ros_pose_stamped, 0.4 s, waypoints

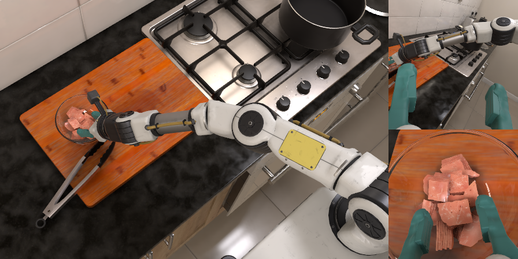R 674 44 62, 68 22 -70, 30 -95 0, 46. L 309 280 349, 46 -89 -7, -88 -46 9, 72. Camera 152 255 1138, 28 -35 -89, -65 -75 9
right_pose: {position: {x: 0.6744, y: 0.0444, z: 0.0616}, orientation: {x: -0.910, y: -0.142, z: -0.386, w: 0.059}}
right_gripper: {position: 0.0463}
left_pose: {position: {x: 0.3092, y: 0.2796, z: 0.3495}, orientation: {x: 0.640, y: -0.353, z: 0.566, w: 0.381}}
left_gripper: {position: 0.0720}

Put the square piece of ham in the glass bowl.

right_pose: {position: {x: 0.6673, y: 0.0375, z: 0.0908}, orientation: {x: -0.905, y: -0.172, z: -0.383, w: 0.071}}
left_pose: {position: {x: 0.3090, y: 0.2796, z: 0.3495}, orientation: {x: 0.640, y: -0.353, z: 0.566, w: 0.381}}
